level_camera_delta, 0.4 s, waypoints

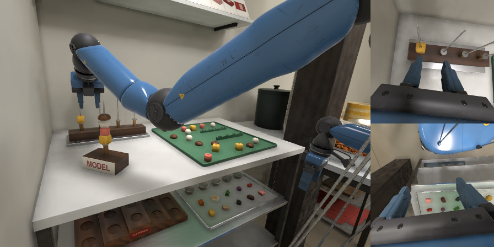R 497 372 636, -4 100 6, -78 0 -62, 94. L -343 129 683, -26 82 51, 89 1 45, 40. Camera 1129, 2 26 97, 100 -6 0

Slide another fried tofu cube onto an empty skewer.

R500500500 L640525562499541499500
